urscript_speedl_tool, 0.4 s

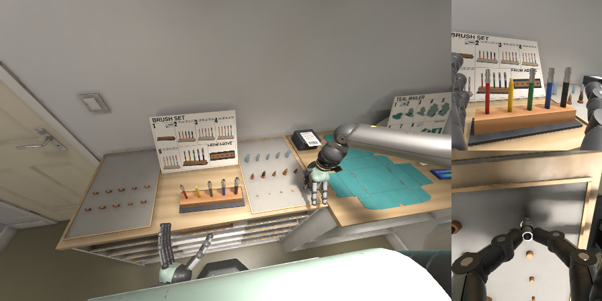R 390 642 359, 0 100 0, 15 0 -99, 8, tips 0 -13 145, 23 95 136, 0 12 147, -23 93 137. L -125 531 123, 19 -31 93, 98 0 -20, 126, tips 0 76 145, 23 -74 147, 0 -74 147, -23 -74 147. Base. Head -8 48. Camera 695, 0 74 67, 100 0 0

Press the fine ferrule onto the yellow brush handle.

speedl(in_tool([-0.076, 0.001, -0.093, 0.00, 0.00, 0.00]), a=5) # right
rq_move(255) # right
set_thumb([0.000, 0.000, 0.000]) # right
set_index([0.000, 0.000, 0.000]) # right
set_middle([0.000, 0.000, 0.000]) # right
set_ring([0.000, 0.000, 0.000]) # right
speedl(in_tool([0.000, 0.000, 0.000, 0.00, 0.00, 0.00]), a=5) # left
rq_move(0) # left
set_thumb([0.000, 0.000, 0.000]) # left
set_index([0.000, 0.000, 0.000]) # left
set_middle([0.000, 0.000, 0.000]) # left
set_ring([0.000, 0.000, 0.000]) # left
set_base([0.000, 0.000, 0.000])
set_head([0.00, 0.00])
